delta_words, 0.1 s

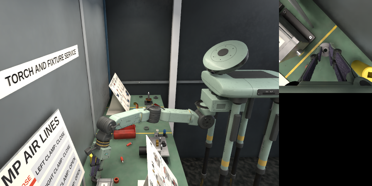R -215 674 696, -23 95 -23, -71 0 71, 21. Base. Camera 730, 0 35 94, 100 1 0

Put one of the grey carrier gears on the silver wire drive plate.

R up 3 close 10 B500500500
